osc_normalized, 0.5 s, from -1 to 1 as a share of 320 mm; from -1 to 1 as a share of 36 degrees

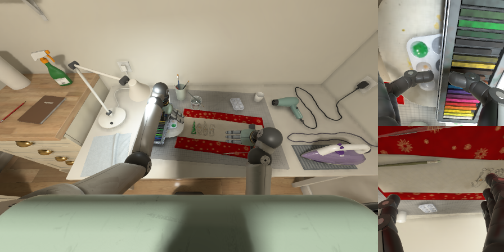R 453 -279 871, 50 1 -87, -1 100 1, 126, tips 0 -73 145, 23 72 147, 0 72 147, -23 72 147. L 616 139 810, -1 0 -100, 8 100 0, 19, tips 0 19 129, 23 -99 132, 0 -17 130, -23 -99 132. Base. Head 0 56. Camera 124 0 1462, 56 0 -83, 0 -100 0

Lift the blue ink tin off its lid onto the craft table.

[0.000, 0.000, 0.000, 0.000, 0.000, 0.000, -1.00, 0.000, 0.000, 0.000, 0.000, 0.000, 0.000, 0.000, 0.000, 0.000, 0.000, 0.000, 0.000, -0.011, -0.003, -0.050, 0.000, 0.000, 0.000, 0.70, 0.000, 0.000, 0.000, 0.000, 0.000, 0.000, 0.000, 0.000, 0.000, 0.000, 0.000, 0.000, 0.000, 0.000, 0.000, 0.000, 0.000]
